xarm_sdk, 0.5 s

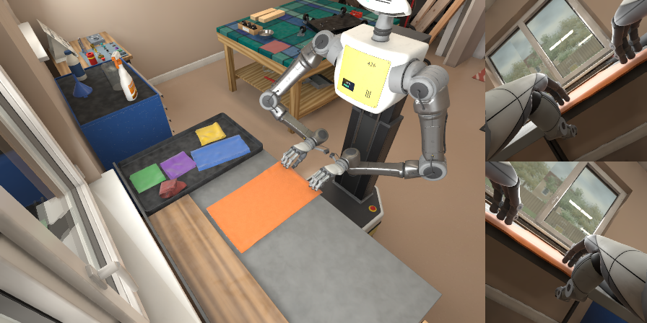R 420 -84 -5, 72 1 -69, 69 1 72, 53, tips 13 15 134, 25 84 135, 7 85 136, -11 87 131. L 416 89 -5, 73 1 -69, -69 -1 -73, 53, tips 13 -16 134, 25 -85 135, 6 -85 135, -11 -87 132. Base. Camera 1135 614 1061, -37 -59 -72, -81 59 -7
right.set_servo_cartesian([419.8, -84.0, -4.9, 133.5, -0.2, 90.8])
right.set_gripper_position(438)
right.move_thumb(12.7, 15.0, 134.3)
right.move_index(24.6, 84.5, 135.4)
right.move_middle(6.6, 84.7, 135.5)
right.move_ring(-11.5, 86.6, 131.4)
left.set_servo_cartesian([416.3, 89.0, -4.6, -133.4, -0.1, -89.1])
left.set_gripper_position(435)
left.move_thumb(12.8, -15.9, 134.4)
left.move_index(24.9, -84.9, 134.8)
left.move_middle(6.5, -85.3, 135.3)
left.move_ring(-11.4, -87.1, 131.7)
base.move(0.0, 0.0, 0.0)

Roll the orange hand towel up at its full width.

right.set_servo_cartesian([433.5, -83.5, -2.6, 128.2, -0.1, 90.8])
right.set_gripper_position(447)
right.move_thumb(13.0, 15.0, 134.3)
right.move_index(24.6, 85.5, 135.4)
right.move_middle(6.6, 86.3, 135.5)
right.move_ring(-11.5, 87.0, 131.4)
left.set_servo_cartesian([429.3, 88.4, -3.3, -128.1, -0.1, -89.5])
left.set_gripper_position(442)
left.move_thumb(13.2, -15.9, 134.5)
left.move_index(24.9, -85.9, 135.8)
left.move_middle(6.5, -86.3, 135.3)
left.move_ring(-11.4, -87.2, 131.8)
base.move(-0.2, 0.1, 0.0)
